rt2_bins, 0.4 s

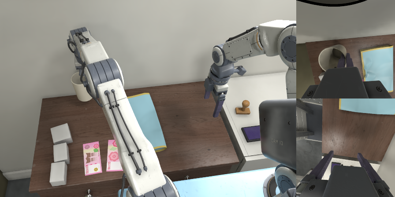R 654 -99 181, 0 0 -100, 100 7 0, 79. L 887 352 145, 14 2 -99, 0 -100 -2, 4. Camera 75 224 942, 64 -9 -76, -15 -99 0

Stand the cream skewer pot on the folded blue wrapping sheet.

0 128 128 128 128 128 128 2 112 98 133 128 128 128 255
